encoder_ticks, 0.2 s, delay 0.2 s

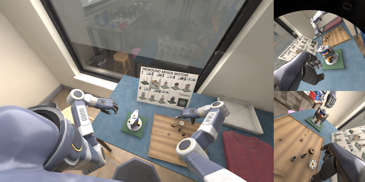R joints -13 37 47 58 8 -101 -113, 498 -180 70, 0 0 -100, 0 100 0, 70, tips 15 -11 123, 16 105 124, 6 44 77, -10 40 66, -22 39 59. L joints 48 8 -2 99 52 -114 -89, 350 286 154, 10 -18 -98, -46 87 -21, 19, tips 15 -30 125, 21 -64 125, 4 -65 126, -12 -65 122, -28 -67 109. Torso joints 709. Base. Camera 105 27 765, 60 22 -77, 34 -94 0
1901,2470,2580,2708,2137,894,762,70,15,-11,123,16,105,124,6,44,77,-10,40,66,-22,39,59,2595,2134,2026,3177,2641,749,1035,19,15,-30,125,21,-64,125,4,-65,126,-12,-65,122,-28,-67,109,709,0,0,2048

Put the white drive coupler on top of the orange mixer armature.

1907,2470,2579,2692,2137,907,756,52,15,5,125,15,89,126,6,43,75,-10,40,66,-21,39,59,2595,2133,2025,3177,2641,749,1035,19,15,-30,125,21,-64,125,4,-64,126,-12,-66,122,-27,-67,109,709,0,0,2048
